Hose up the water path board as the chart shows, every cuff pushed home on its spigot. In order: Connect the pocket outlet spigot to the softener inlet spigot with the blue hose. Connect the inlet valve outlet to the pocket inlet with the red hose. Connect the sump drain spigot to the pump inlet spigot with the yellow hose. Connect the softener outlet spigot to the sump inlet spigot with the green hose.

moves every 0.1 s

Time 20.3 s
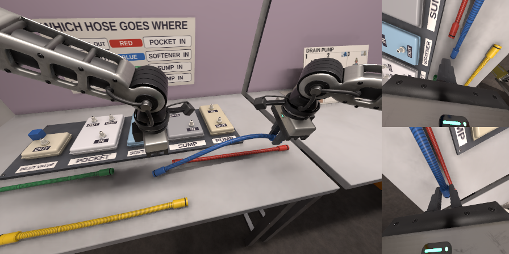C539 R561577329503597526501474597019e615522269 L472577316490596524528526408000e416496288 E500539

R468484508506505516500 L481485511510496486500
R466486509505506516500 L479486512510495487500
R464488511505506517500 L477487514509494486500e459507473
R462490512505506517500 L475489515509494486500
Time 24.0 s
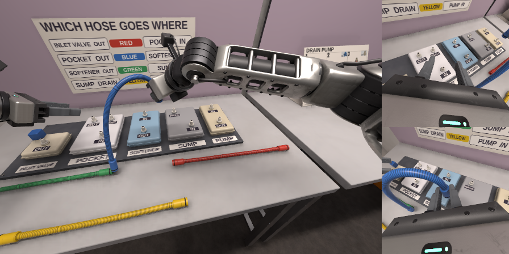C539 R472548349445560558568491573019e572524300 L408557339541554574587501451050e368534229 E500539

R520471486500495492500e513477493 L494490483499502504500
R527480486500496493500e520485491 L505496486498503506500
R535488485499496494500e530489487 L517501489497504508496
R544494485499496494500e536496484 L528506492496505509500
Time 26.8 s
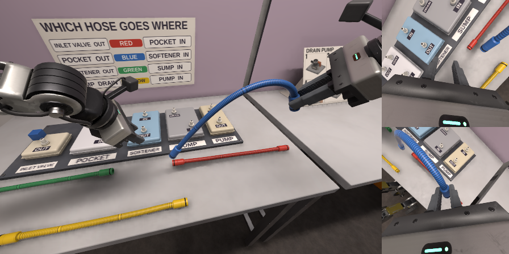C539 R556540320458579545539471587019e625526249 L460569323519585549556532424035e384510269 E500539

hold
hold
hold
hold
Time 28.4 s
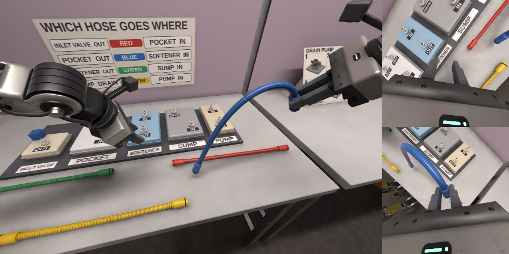C539 R556540320458579545539471587019e625526249 L460569324519585549556532424035e384510269 E500539

hold
hold
hold
hold
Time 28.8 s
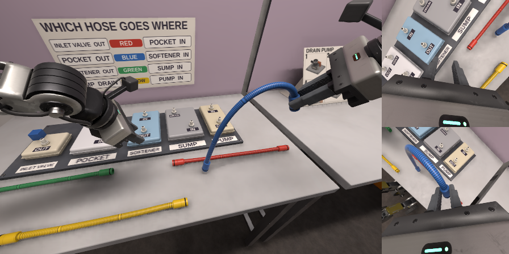C539 R556540320459579545539471587019e625526249 L460569324519585549556532424035e384510269 E500539

hold
hold
hold
hold
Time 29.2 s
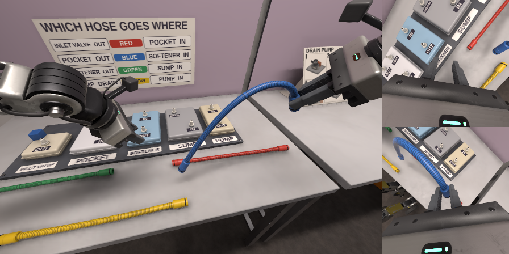C539 R556540320458579545539471587019e625526249 L460569324519585549556532424035e384510269 E500539

hold
hold
hold
hold
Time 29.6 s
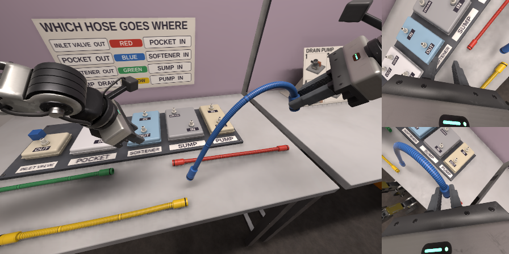C539 R556540320458579545539471587019e625526249 L460569324519585549556532424035e384510269 E500539

hold
hold
R501503500500499499500 L501500499499501501500
R502506500499499497500 L502501498498501502500
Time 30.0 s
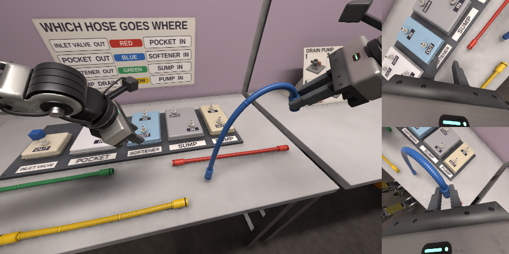C539 R556540320459579545539471587019e625526249 L460569323519585549556531423035e384510269 E500539

R504512501498498494500 L503502497497502505500
R506516501498496491500 L505504496496503507500
R509521501497495487500 L507504495494504509500
R511525501496494485500 L508505495492504511500e522484517
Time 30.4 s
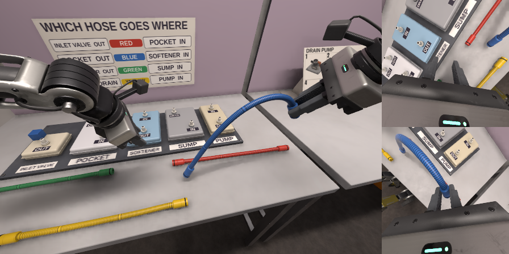C539 R559547321468586540530469590019e624527251 L462571322512590542549531419035e389507274 E500539

R511528501495493484500 L509505495492505512500
R512529502495493484500 L510505494492505512500
R512528502496494483500 L510505494492505512500
R513527502496494483500e495500512 L510506495491505512500
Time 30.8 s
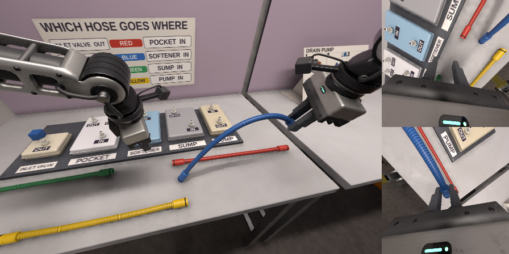C539 R563558321483593532515471594019e622527257 L465572320500595532539530413035e401502282 E500539

R513528501495494483500e495500512 L510507495491505512500
R513528501495494483500e494501513 L510506494491505512500
R512528501495495483500e493503515 L509505493491505512500
R512528502494496484500e491504517 L509505492490504513500
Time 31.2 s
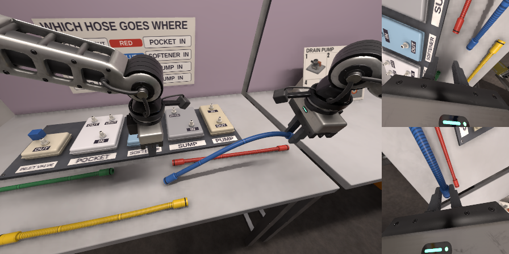C539 R569572322508597524498476597019e619528262 L470575317482597518526522406035e414500289 E500539

R512529502494497484500e489503518 L510505490490503513500
R513529502494497483500 L512506489489502513500
R513528502493497483500 L512505489489502513500
R513529501493498483500 L512506489490502513500
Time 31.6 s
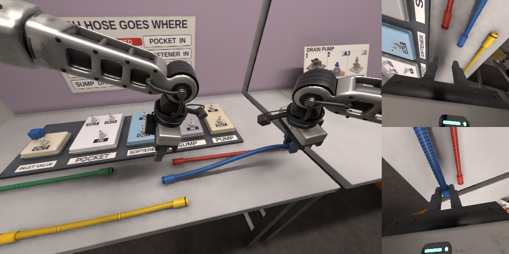C539 R574581323528594517490486598019e615529270 L474576313466594505520513403035e429501294 E500539

R512529501494498485500 L511507490491502512500
R509526501495498487500 L512508492492502510500
R508523501496499490500 L512509494493501508500
R507519501498499493500 L513510495495501505500
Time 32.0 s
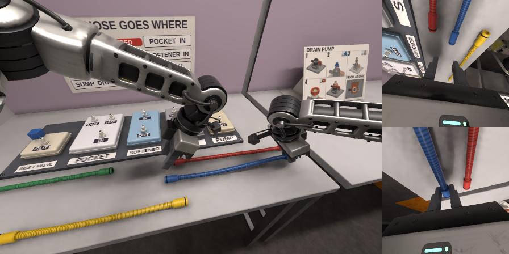C539 R579595323549587509485499599019e609533277 L480580309450586494516502401035e443505297 E500539

R505515501499500496500 L512509497497501503500
R502511500 L509508499
R501506501 L505506501
R501503500 L503504501
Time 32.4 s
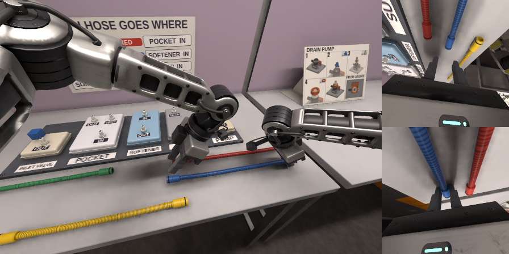C539 R581600324552585508485500599019e608535278 L484583308447585492515499401035e448509298 E500539

R501501500 L502502501
hold
R500500500
hold
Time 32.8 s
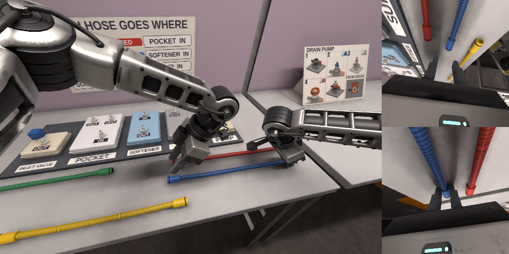C539 R581600324552585508485500599019e608535278 L484584308447585492515500401035e449509298 E500539

hold
hold
hold
hold
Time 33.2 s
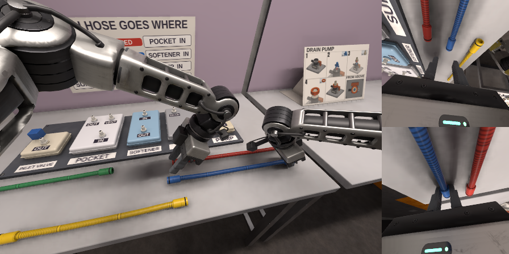C539 R581600324552585508485500599019e608535278 L485584308448585492515500401035e449509298 E500539

hold
hold
hold
hold
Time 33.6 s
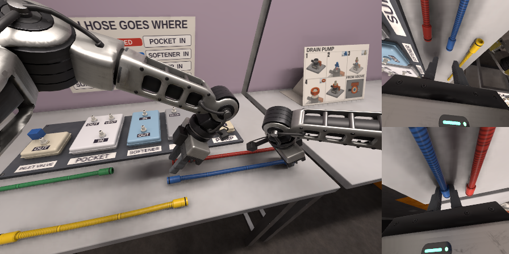C539 R581600324552585508485500599019e608535278 L484584308448585492515500401035e449509298 E500539

L500511498500499500500
L500523495501497500500
L500529494501497500500
L501529495500498500500e507512503
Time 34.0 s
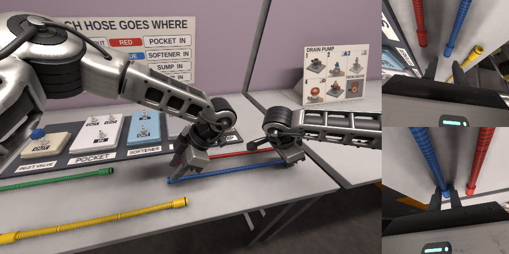C539 R581600324552585508485500599019e608535278 L484592307448585491518501402035e450513299 E500539

L502524498e507512503
L502518500500499500500e504511502
L500513500e502508501
L499508501501500499491
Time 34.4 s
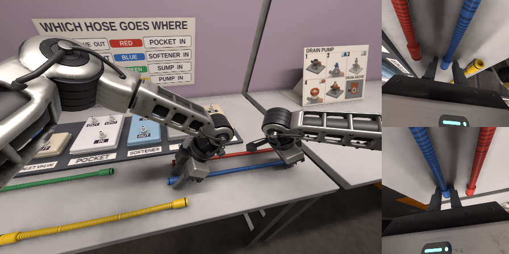C539 R581601324552585508485500599019e608535278 L485601306448585490519500402035e452518300 E500539

L500504500
L499504501500500500474
hold
hold
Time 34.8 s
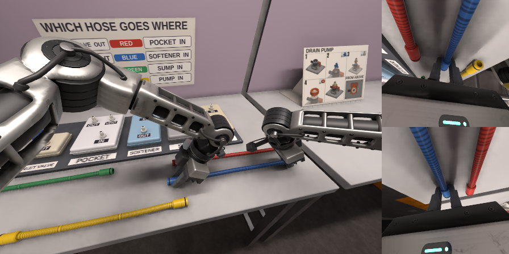C539 R581601324552585508485500599019e608535278 L485601306448585490519500402020e452519301 E500539

hold
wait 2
R498496501501500502500 L497498504503500497500
R496490502502500505500 L495491505505500495500
R492481502504500510500 L493479503507500492500
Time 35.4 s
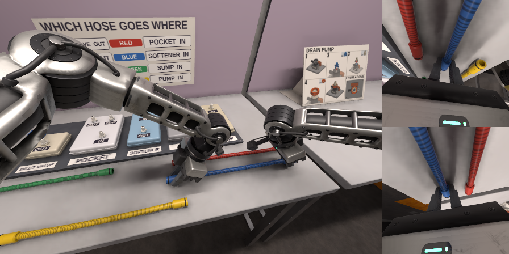C539 R580600324550586509485499599019e609535277 L484600307450586492519502402020e449516300 E500539

R488474501505501514500 L492471503509500489500
R484472503506502516500 L490468505511499487500
R480474506506502517500 L489470507512499486500
R478475507506503517500 L487473509512499486500
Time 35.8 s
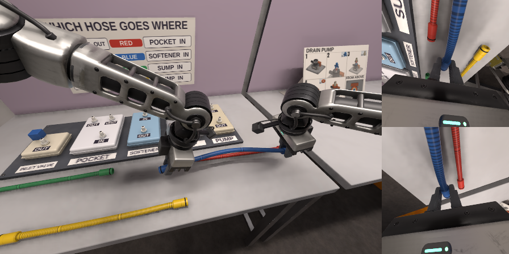C539 R574588325529594516489486599019e614531271 L480587309468594507521515403020e433504296 E500539

R477475507506503517500 L484476510511498486500
R474477508506504517500 L482479511511497486500
R471480509506504517500 L481481512511497486500
R469482509506505517500 L480483514510496487500
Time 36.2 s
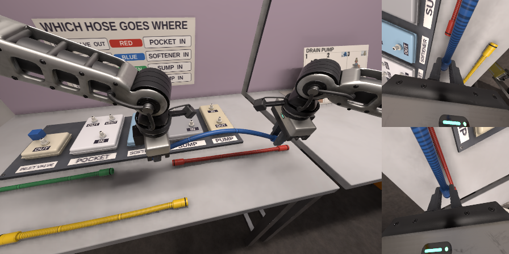C539 R563578329506597524500476597019e615530270 L472578314488597523529526408020e413499288 E500539

R467483509506505517500 L480485515510496486500
R465485509505505517500 L479488515510495486500
R463487510505506517500 L477489515510495486500e459510471
R461490510505507516500 L476490516509495486500e462513470
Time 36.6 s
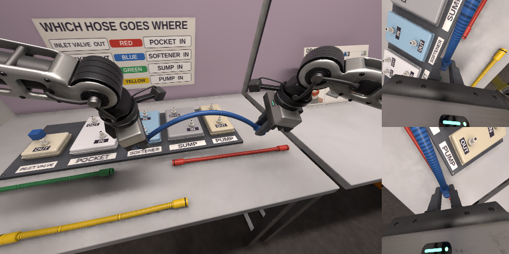C539 R548571333484593532515470594019e613530272 L463572320505593537541531415020e395502277 E500539

R459492509505507516500 L476491516509494486500
R457493510504507517500 L475492517509493486500
R456494510504508517500e489504514 L475494517508493486500
R455494512504508516500e486503517 L474496517508493485500
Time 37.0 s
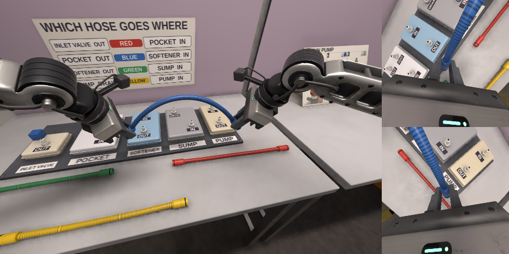C539 R529568337466585540533470590019e609532278 L453568327520585549556531423020e380511264 E500539

R454495512503508516500 L473496518507493485500
R453497513503509516500 L471496519507493485500
R451498513503509516500 L470496519506492485500
R450499513502509516500 L471498518506492486500
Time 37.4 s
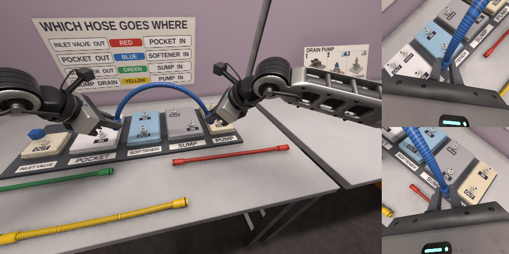C539 R509566343453574549550476583019e600535286 L440566335532573560570524433020e372521251 E500539

R450499514501509516500 L473499517505492486500
R449499515501509515500 L474499517504492486500
R448500515501509514500 L473497517504492486500
R449500514500509514500 L473498517503492486500
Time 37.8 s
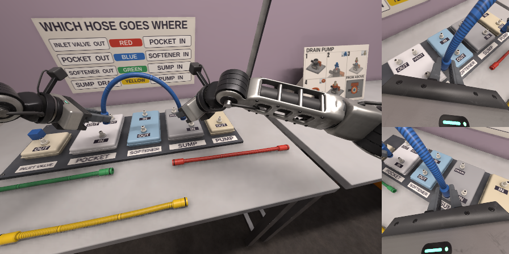C539 R487566349445562556565489575019e584542295 L429566342538561569582512443020e370527244 E500539

R453499513500509513500e461514512 L475499516503493487500
R464499511500507510500 L481500511502494490500
R477499508500505507500 L486501506501496494500
R490500504 L493500503501498497500
